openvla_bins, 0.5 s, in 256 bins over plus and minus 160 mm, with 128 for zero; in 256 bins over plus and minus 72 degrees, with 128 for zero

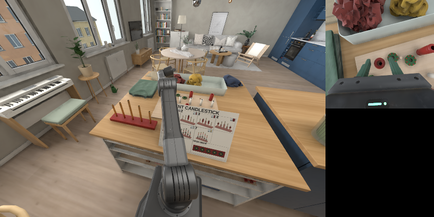R 101 -234 1111, 23 34 91, 90 27 -33, 53. Base. Head 15 40. Camera 666, 0 -76 -65

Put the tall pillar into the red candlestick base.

128 144 144 128 128 128 123 128 128 128 128 128
